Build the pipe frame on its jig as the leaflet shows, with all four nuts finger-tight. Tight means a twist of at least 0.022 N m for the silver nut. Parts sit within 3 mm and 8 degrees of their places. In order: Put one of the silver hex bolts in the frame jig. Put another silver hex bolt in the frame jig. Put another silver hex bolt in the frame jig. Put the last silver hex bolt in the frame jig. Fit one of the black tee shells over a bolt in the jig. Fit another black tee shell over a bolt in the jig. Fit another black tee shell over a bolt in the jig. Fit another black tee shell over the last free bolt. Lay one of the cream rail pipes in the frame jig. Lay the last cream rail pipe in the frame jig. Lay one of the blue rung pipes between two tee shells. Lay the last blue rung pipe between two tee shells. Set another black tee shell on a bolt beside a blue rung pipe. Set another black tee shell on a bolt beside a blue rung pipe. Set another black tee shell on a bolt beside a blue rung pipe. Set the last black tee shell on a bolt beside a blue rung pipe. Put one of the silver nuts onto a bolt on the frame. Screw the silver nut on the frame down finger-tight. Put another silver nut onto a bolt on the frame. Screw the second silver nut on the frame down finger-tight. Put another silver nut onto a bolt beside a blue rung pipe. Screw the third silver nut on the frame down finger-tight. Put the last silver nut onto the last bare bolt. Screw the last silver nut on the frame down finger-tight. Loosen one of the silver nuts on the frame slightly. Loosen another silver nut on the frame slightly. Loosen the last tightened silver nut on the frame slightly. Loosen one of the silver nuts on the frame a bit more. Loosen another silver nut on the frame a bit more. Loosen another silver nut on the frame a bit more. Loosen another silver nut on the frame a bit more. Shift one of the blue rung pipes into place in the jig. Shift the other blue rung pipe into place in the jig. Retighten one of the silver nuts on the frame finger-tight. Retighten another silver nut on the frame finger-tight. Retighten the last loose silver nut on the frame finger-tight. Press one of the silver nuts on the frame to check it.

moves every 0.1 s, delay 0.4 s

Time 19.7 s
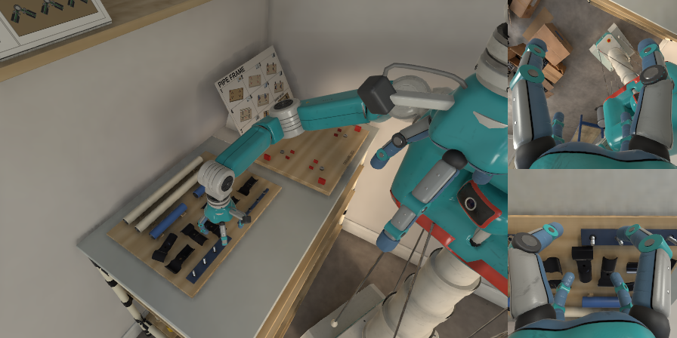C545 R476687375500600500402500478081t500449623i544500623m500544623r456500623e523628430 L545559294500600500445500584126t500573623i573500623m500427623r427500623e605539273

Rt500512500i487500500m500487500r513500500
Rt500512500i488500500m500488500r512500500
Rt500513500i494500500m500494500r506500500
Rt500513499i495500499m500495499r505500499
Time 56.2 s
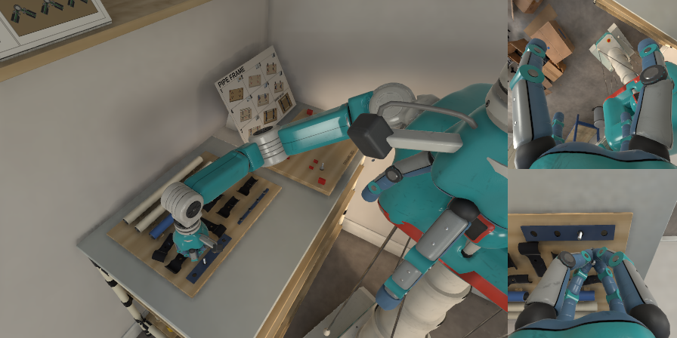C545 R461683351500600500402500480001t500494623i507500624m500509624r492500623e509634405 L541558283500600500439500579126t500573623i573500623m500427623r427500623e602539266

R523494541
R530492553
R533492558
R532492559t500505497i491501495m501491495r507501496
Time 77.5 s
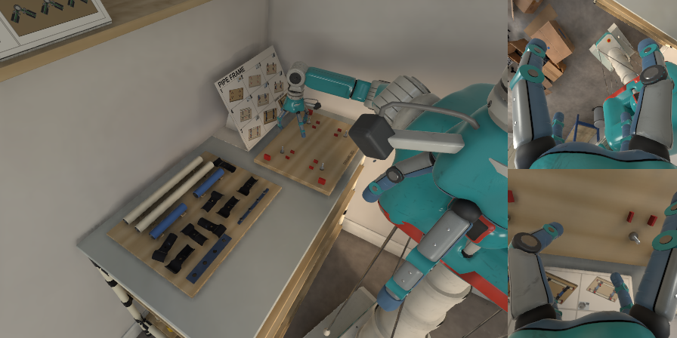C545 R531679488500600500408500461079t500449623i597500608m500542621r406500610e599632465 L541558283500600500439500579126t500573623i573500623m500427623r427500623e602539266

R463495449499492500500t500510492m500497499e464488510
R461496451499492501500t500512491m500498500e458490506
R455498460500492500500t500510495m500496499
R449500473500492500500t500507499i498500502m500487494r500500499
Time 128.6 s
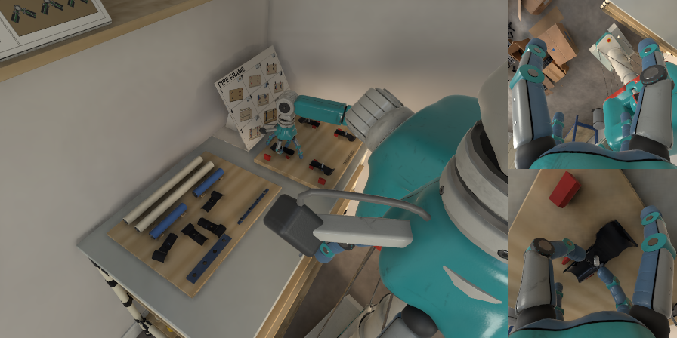C545 R527698475501600500554499584025t500480611i575500622m500519612r424500622e591639442 L527559267500600500435500576126t500573623i573500623m500427623r427500623e590539253

hold
Rt500507496m500489494
Rt500502499m500496498
Rt500499500m500501500
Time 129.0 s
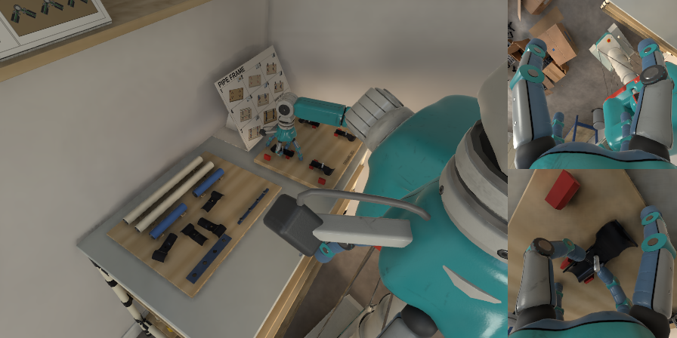C545 R527699475501600500554499584025t500480611i575500622m500519612r424500622e591639442 L527559267500600500435500576126t500573623i573500623m500427623r427500623e590539253

Rt500498500m500502500
Rt500496500m500504500
Rt500495500m500505500
Rt500494500i510500495m500507500r490500495
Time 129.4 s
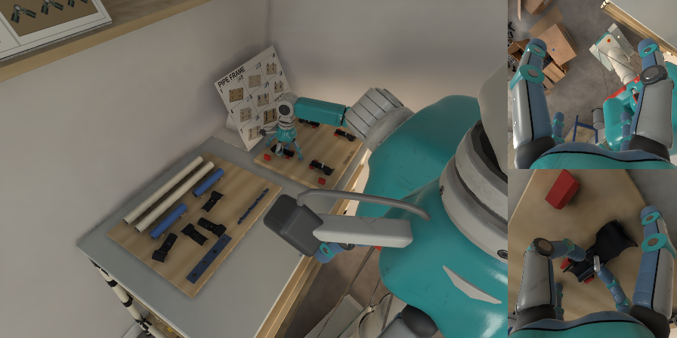C545 R528699475501600500554499584025t500480612i575500622m500519612r424500622e591639442 L527559267500600500435500576126t500573623i573500623m500427623r427500623e590539253

Ri512500494r488500494
Ri512500493r486500491
Ri509500494r488500491
Ri505500496
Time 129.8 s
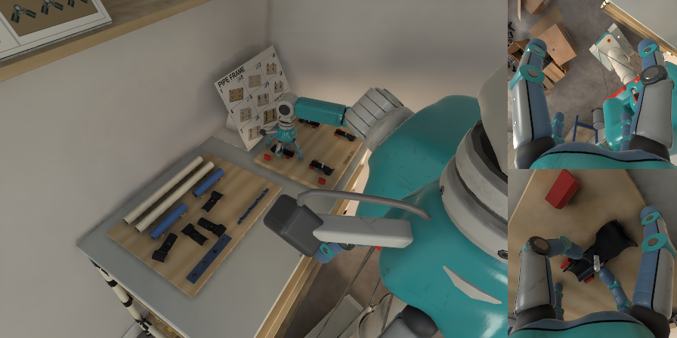C545 R528699475501600500554499584035t500475612i577500621m500524612r423500621e591639442 L527559267500600500435500576126t500573623i573500623m500427623r427500623e590539253

Ri505500496
Rr495500496
Rm500500499r496500496
R500497500i503500497
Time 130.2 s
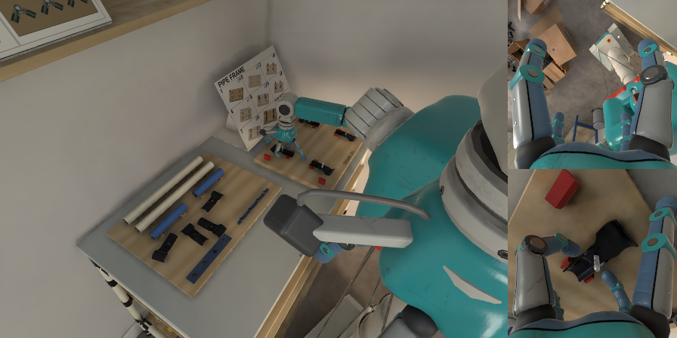C545 R528699475501600500555499584041t500472612i589500615m500527612r409500613e591639442 L527559267500600500435500576126t500573623i573500623m500427623r427500623e590539253

R500489500t500501500i503500497r497500497
R500479500i504500497
R500470501i503500497
R500466501500500501500
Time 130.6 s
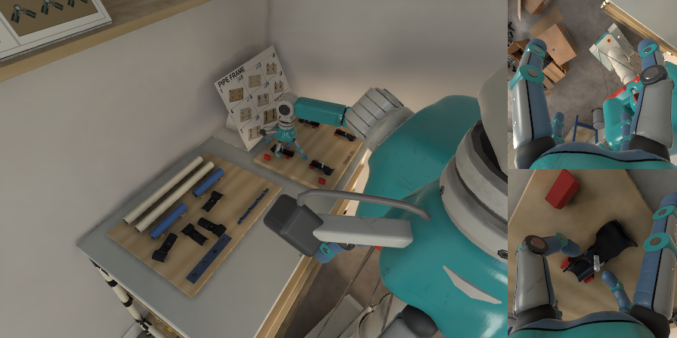C545 R528699475501600500554499584041t500472612i591500613m500527611r407500611e591639442 L527559267500600500435500576126t500573623i573500623m500427623r427500623e590539253

R500470501i503500497
R500478500i503500497
R501488500
hold
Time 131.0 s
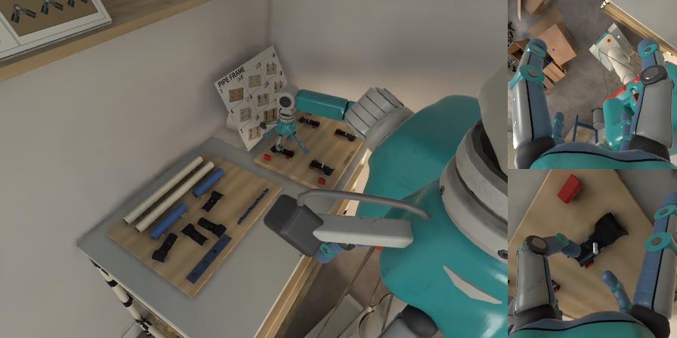C545 R527687476501600500555499584040t500473612i591500613m500527611r407500611e593635445 L527559267500600500435500576126t500573623i573500623m500427623r427500623e590539253

hold
R500499500
hold
hold
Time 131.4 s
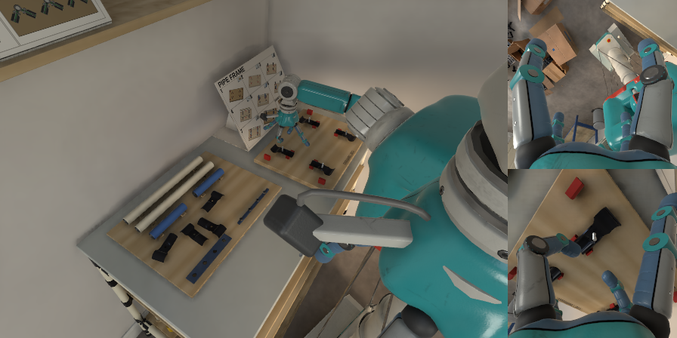C545 R528682476500600501554499584040t500473612i590500614m500527611r406500611e593632446 L527559267500600500435500576126t500573623i573500623m500427623r427500623e590539253

hold
R499499500
hold
hold
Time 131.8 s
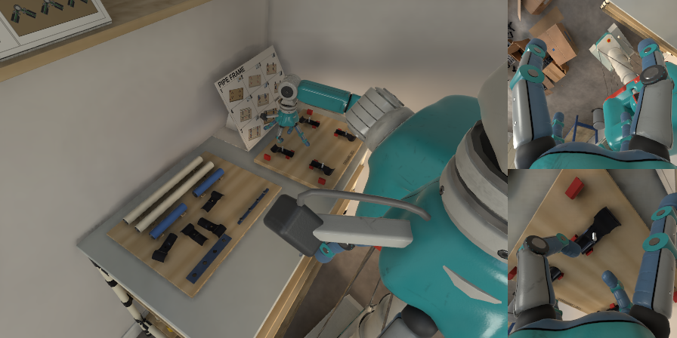C545 R528682476501600500555499584040t500473612i590500614m500527611r406500611e593632446 L527559267500600500435500576126t500573623i573500623m500427623r427500623e590539253

hold
Rt500498501i503500497m500502502r498500498
Rt500489508i498500501m500512509r503500502
Rt500472513i490500506m500528514r512500508
Rt500463510i486500507m500537510r517500510
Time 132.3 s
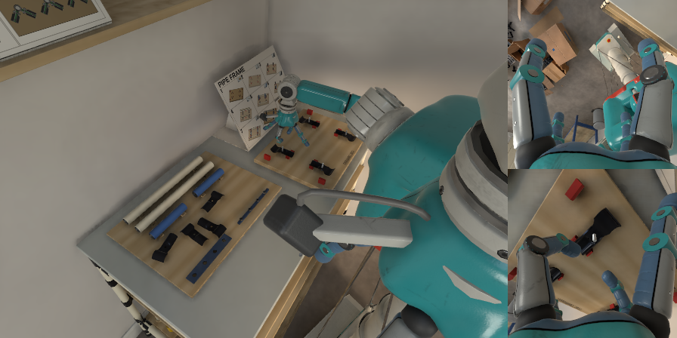C545 R527682476500600500555499584040t500473612i590500614m500527611r406500611e593632446 L527559267500600500435500576126t500573623i573500623m500427623r427500623e590539253

Rt500466504i488500506m500533504r515500508
Rt500479499m500521499
Rt500491498r504500501
hold
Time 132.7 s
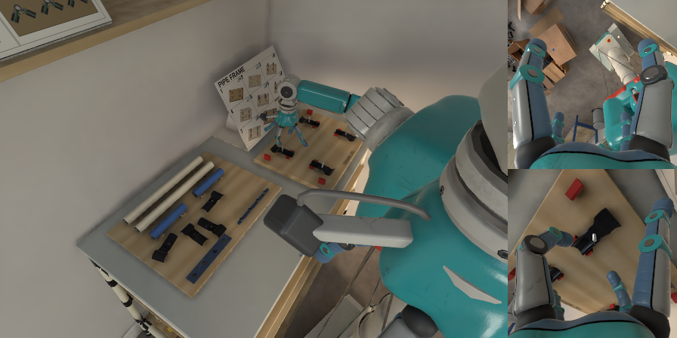C545 R527682476500600500555499584090t500448624i580500620m500552624r418500619e593632446 L527559267500600500435500576126t500573623i573500623m500427623r427500623e590539253

Ri499500500
R495497494500495501500t500509500i491500500m500492500r508500500
R486496483500487501500t500513500i488500500m500488500r512500500
R475494469500478500500i489500500r511500500
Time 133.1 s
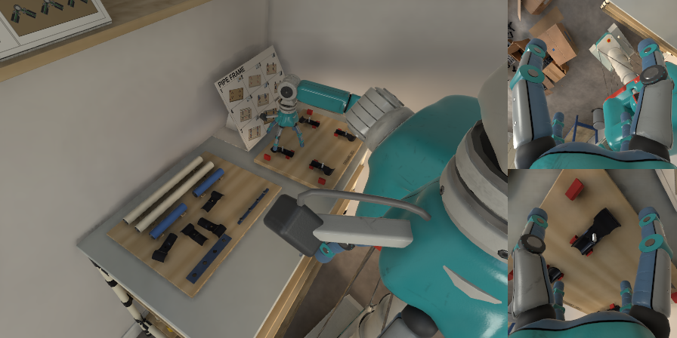C545 R527682476500600500555499584126t500427623i574500623m500572623r428500623e593632446 L527559267500600500435500576126t500573623i573500623m500427623r427500623e590539253

R465492457500469499500t500508499i490500499m500491499r510500499
R458491452499463500500t500506500i490500500m500490500r510500500
R454492451499460500500t500505500i489500500m500489500r511500500
R452493454500459500500t500505500i489500500m500489500r512500500
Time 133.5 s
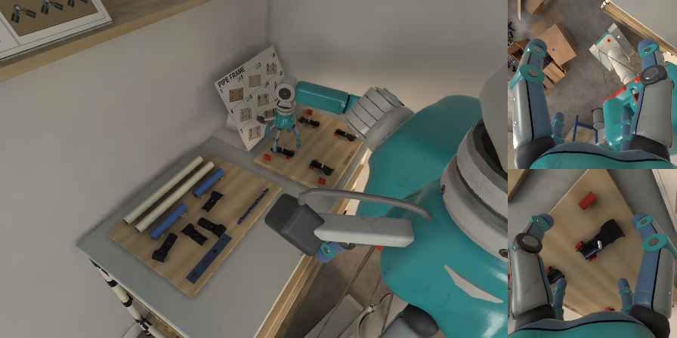C545 R521681468500600501538500593109t500439623i562500624m500562624r438500624e591633447 L528559267500600500435500576126t500573623i573500623m500427623r427500623e590539253

R449495458500459500500t500506500i489500500m500489500r511500500
R445497462499459500500t500507500i489500500m500489500r511500500
R442498467499459500500t500508500i489500500m500489500r510500500
R439500472500459501500t500509500i495500500m500495500r505500500
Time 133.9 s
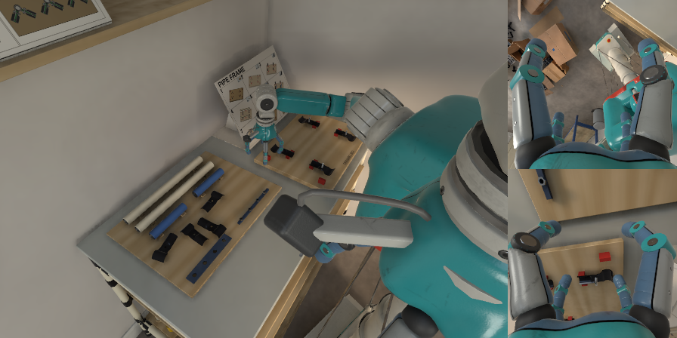C545 R502678446500600500479500598091t500446623i550500624m500550624r451500623e574632452 L527559267500600500435500576126t500573623i573500623m500427623r427500623e590539253

R438502477500459501500t500508500i495500500m500495500r504500500
R436504481500459500500t500501500i497500499m500497499
R435505485500460500500t500508499i485500497m500485497r515500497
R436504486499461501500t500503500i499500500m500499500r501500500
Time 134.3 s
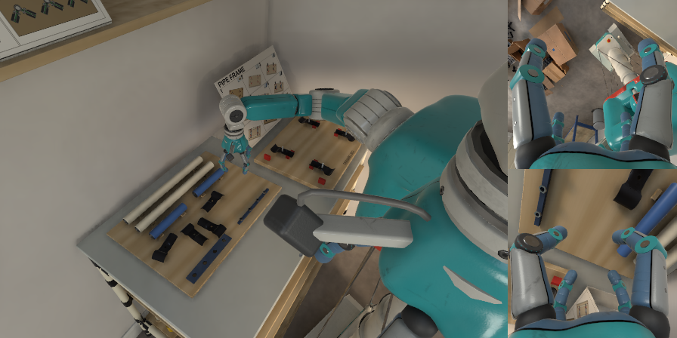C545 R476678431500600500425500566070t500455623i538500624m500539624r462500623e545629452 L527559267500600500435500576126t500573623i573500623m500427623r427500623e590539253

R438503486499462501500t500505500
R451506489500470501500
R470513494500482501500r497500500
R487514497500491501500
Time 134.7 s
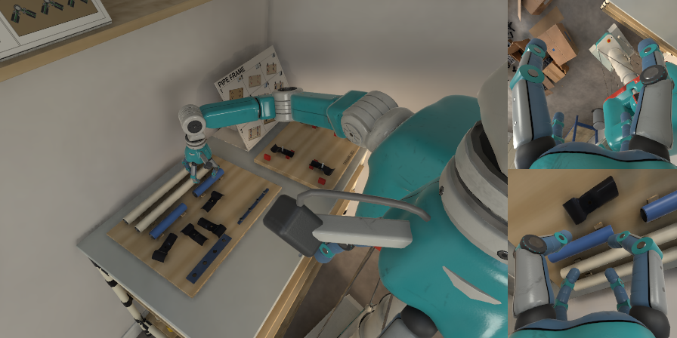C545 R448681423501600500401501510054t500462623i530500622m500530622r470500622e518625441 L527559267500600500435500576126t500573623i573500623m500427623r427500623e590539253

R497506499
R501500500500499500500
R501499500
hold
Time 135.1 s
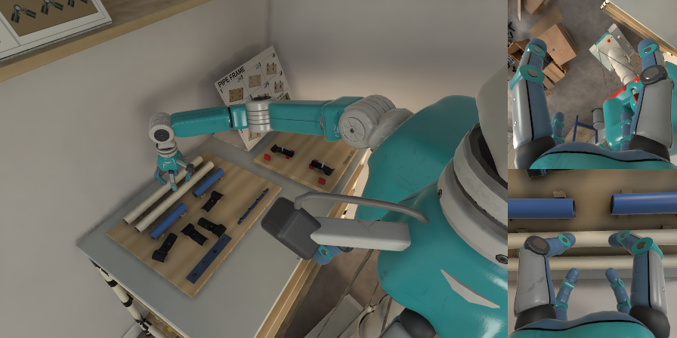C545 R433686419500600500402500479058t500464623i535500623m500536623r464500623e504625429 L527559267500600500435500576126t500573623i573500623m500427623r427500623e590539253

hold
R501508500
R502518500
R501524500500501500500
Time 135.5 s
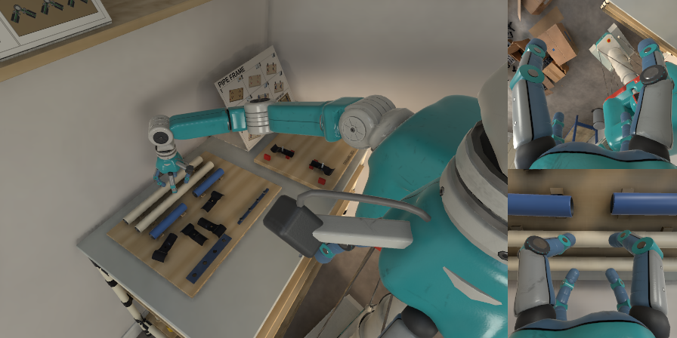C545 R433686419500600500402500478058t500464623i535500623m500536623r464500623e504626428 L527559267500600500435500576126t500573623i573500623m500427623r427500623e590539253

R500525501
R500520500
R501512500500500501500
R501505500
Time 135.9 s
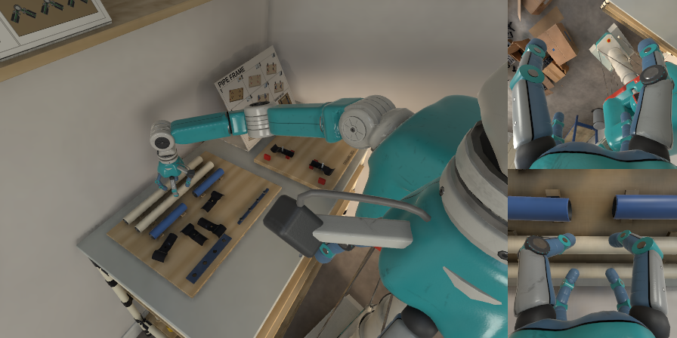C545 R433694419500600500402500479058t500464623i535500623m500536623r464500623e504629426 L527559267500600500435500576126t500573623i573500623m500427623r427500623e590539253

hold
hold
hold
hold
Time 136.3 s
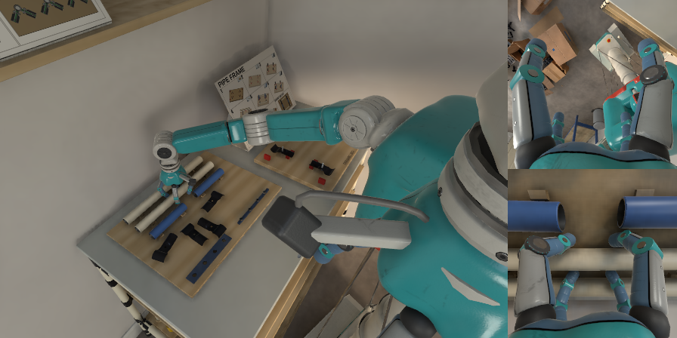C545 R433700419500600500402500479058t500464623i535500623m500536623r464500623e504632424 L527559267500600500435500576126t500573623i573500623m500427623r427500623e590539253

hold
R501498501
hold
R500497501
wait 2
Rt500504500i495500500m500495500r504500500
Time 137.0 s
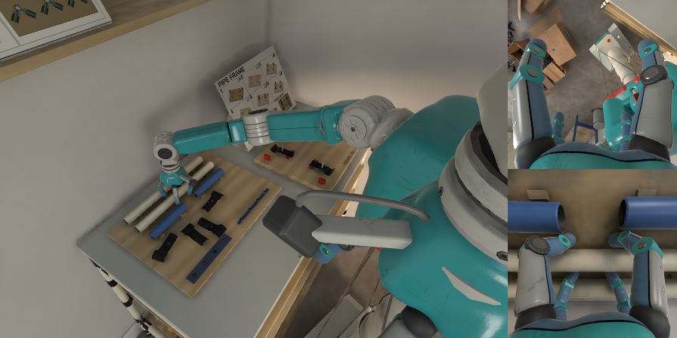C545 R433700419500600500402500479058t500464623i535500623m500536623r464500623e504632424 L527559267500600500435500576126t500573623i573500623m500427623r427500623e590539253

Rt500505500r505500500
Rt500505500i495500500m500494500r505500500
Rt500505500i495500500m500494500r505500500
Rt500505500i495500500m500494500r505500500
Rt500505500i495500500m500494500r505500500
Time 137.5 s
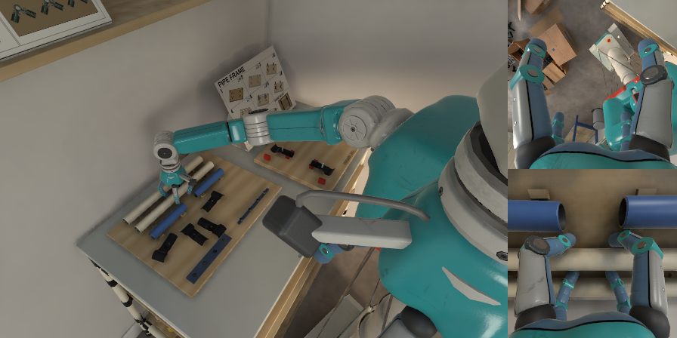C545 R433700419500600500402500479054t500466623i534500623m500534623r466500623e504631424 L527559267500600500435500576126t500573623i573500623m500427623r427500623e590539253

Rt500505500i494500500m500494500r505500500
Rt500499500i500500499m500499500r505500500
Rt500505498i492500497m500491497r507500498
Rt500510496i484500494m500484493r514500494
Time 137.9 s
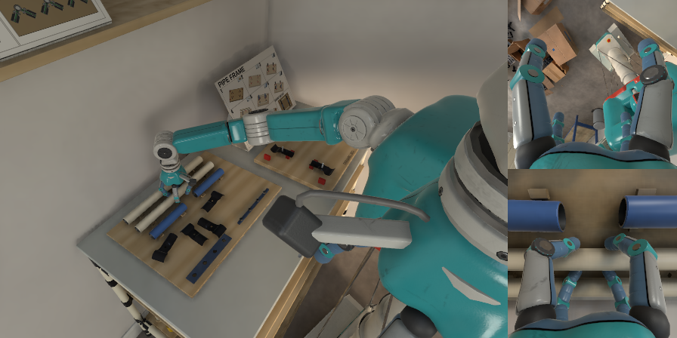C545 R433700419500600500402500479042t500472623i528500623m500528624r471500623e504631424 L527559267500600500435500576126t500573623i573500623m500427623r427500623e590539253

R501499500t500513495i481500493m500481492r517500493
hold
R501497500r515500494
R501493500
